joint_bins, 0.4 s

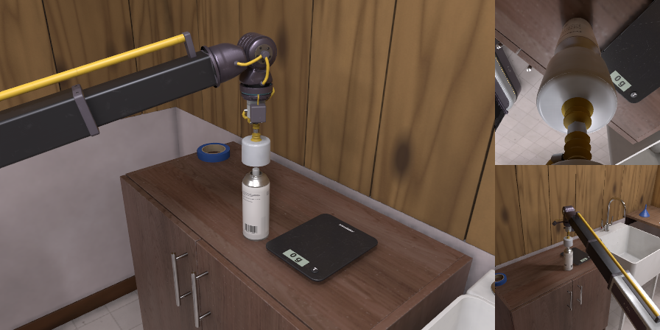R joints 73 103 230 220 0 -103 -73, 312 -868 1109, 0 0 -100, 0 -100 0, 0. Torso joints 593. Camera -549 -760 1461, 90 -9 -43, -11 -99 -1

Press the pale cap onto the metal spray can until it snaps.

128 123 126 126 128 133 128 0 128
